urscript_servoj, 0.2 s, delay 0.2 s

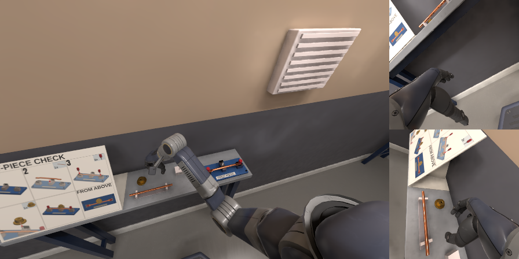R joints -17 35 -13 87 19 -86 -16, 498 60 979, -1 -1 -100, 64 77 -1, 47, tips 15 16 124, 24 77 125, 6 78 126, -10 40 66, -21 39 60. L joints 1 -53 -6 86 25 19 -23, 169 173 697, 23 0 -97, -97 -8 -23, 96, tips 15 12 123, 21 -106 124, 4 -106 125, -13 -107 122, -28 -104 102. Torso joints 655. Base. Head -15 40. Camera 114 -21 1526, 74 -20 -64, -26 -97 0
servoj([-0.2961, 0.6072, -0.2263, 1.5182, 0.3359, -1.5010, -0.2760]) # right
rq_move(131) # right
set_thumb([0.015, 0.016, 0.124]) # right
set_index([0.024, 0.077, 0.125]) # right
set_middle([0.006, 0.078, 0.126]) # right
set_ring([-0.010, 0.040, 0.066]) # right
set_little([-0.021, 0.039, 0.060]) # right
servoj([0.0206, -0.9257, -0.1099, 1.5041, 0.4376, 0.3359, -0.3944]) # left
rq_move(0) # left
set_thumb([0.015, 0.012, 0.123]) # left
set_index([0.021, -0.106, 0.124]) # left
set_middle([0.004, -0.106, 0.125]) # left
set_ring([-0.013, -0.107, 0.122]) # left
set_little([-0.028, -0.104, 0.102]) # left
set_torso([0.655])
set_base([0.000, 0.000, 0.0000])
set_head([-0.2631, 0.6992])

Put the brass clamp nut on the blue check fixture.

servoj([-0.4414, 0.7091, -0.2647, 1.2179, 0.2864, -1.2713, -0.1729]) # right
set_thumb([0.015, 0.015, 0.124]) # right
set_base([0.000, 0.000, 0.0001])
